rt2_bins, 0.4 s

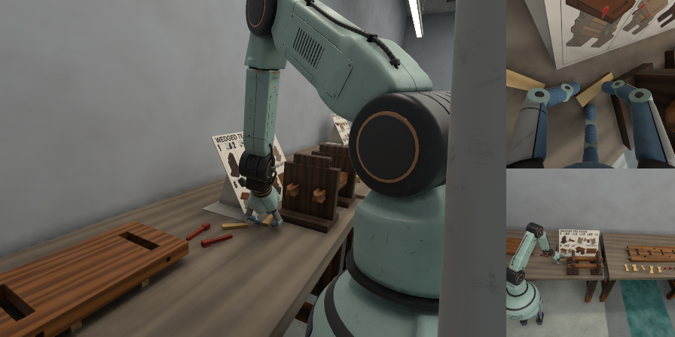R 363 -347 22, 15 -55 -82, -73 -62 29, 39, tips 0 -27 146, 24 14 147, -24 14 146. Base. Camera -35 396 399, 51 -83 -25, -85 -53 4

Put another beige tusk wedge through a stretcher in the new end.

0 129 128 128 128 127 128 216 128 138 128 119 123 128 136 123 127 128 128 128
